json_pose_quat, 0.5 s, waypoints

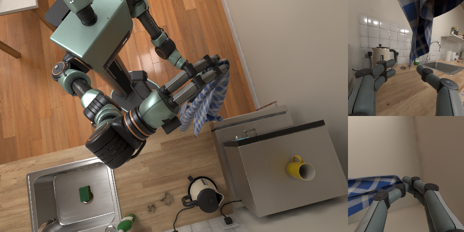R 617 -116 928, 40 87 28, -12 -25 96, 0, tips 0 3 143, 12 1 146, -12 6 147. L 640 -58 174, 20 -96 18, -98 -20 0, 43, tips 0 31 145, 12 -30 147, -12 -30 147. Camera 627 -266 1225, -9 14 -99, 85 52 0
{"right": {"position": [0.617, -0.116, 0.928], "rotation": [0.171, 0.128, 0.587, 0.781], "gripper": 0.000, "thumb": [0.000, 0.003, 0.143], "index": [0.012, 0.001, 0.146], "middle": [-0.012, 0.006, 0.147]}, "left": {"position": [0.640, -0.058, 0.174], "rotation": [0.486, 0.499, -0.404, 0.593], "gripper": 0.043, "thumb": [0.000, 0.031, 0.145], "index": [0.012, -0.030, 0.147], "middle": [-0.012, -0.030, 0.147]}}

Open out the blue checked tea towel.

{"right": {"position": [0.617, -0.116, 0.929], "rotation": [0.172, 0.129, 0.587, 0.781], "thumb": [0.000, 0.030, 0.122], "index": [0.012, -0.024, 0.130], "middle": [-0.012, -0.023, 0.130]}, "left": {"position": [0.635, -0.088, 0.184], "rotation": [0.497, 0.491, -0.416, 0.583], "gripper": 0.044}}
